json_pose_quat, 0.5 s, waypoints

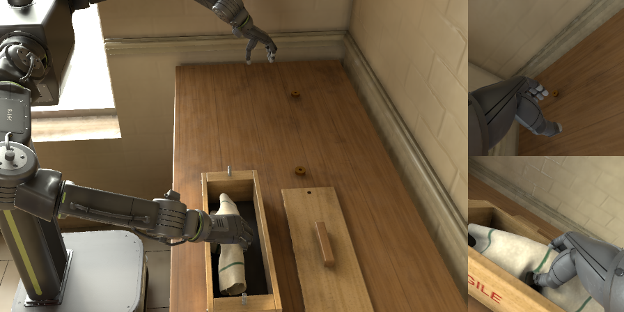R 530 -470 77, 23 27 -93, 96 6 26, 30, tips 13 15 104, 18 61 106, 3 54 104, -10 55 102, -23 53 92. L 662 181 163, 0 1 -100, -99 -17 0, 57, tips 13 -4 104, 18 -74 105, 3 -74 105, -11 -75 102, -24 -76 91. Base. Camera 474 -1210 893, 6 78 -62, 100 -8 0
{"right": {"position": [0.530, -0.470, 0.077], "rotation": [0.005, -0.662, -0.727, -0.181], "gripper": 0.030, "thumb": [0.013, 0.015, 0.104], "index": [0.018, 0.061, 0.106], "middle": [0.003, 0.054, 0.104], "ring": [-0.010, 0.055, 0.102], "little": [-0.023, 0.053, 0.092]}, "left": {"position": [0.662, 0.181, 0.163], "rotation": [0.003, -0.764, 0.645, 0.001], "gripper": 0.057, "thumb": [0.013, -0.004, 0.104], "index": [0.018, -0.074, 0.105], "middle": [0.003, -0.074, 0.105], "ring": [-0.011, -0.075, 0.102], "little": [-0.024, -0.076, 0.091]}, "base": [0.000, 0.000, 0.000]}

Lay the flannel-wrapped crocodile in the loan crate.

{"right": {"position": [0.526, -0.469, 0.073], "rotation": [0.017, -0.669, -0.725, -0.162], "gripper": 0.016, "thumb": [0.013, 0.028, 0.102], "index": [0.017, 0.050, 0.104], "middle": [0.003, 0.051, 0.104], "ring": [-0.011, 0.054, 0.102]}, "left": {"rotation": [-0.002, -0.762, 0.648, 0.002], "gripper": 0.058, "index": [0.018, -0.075, 0.105], "little": [-0.023, -0.076, 0.092]}}
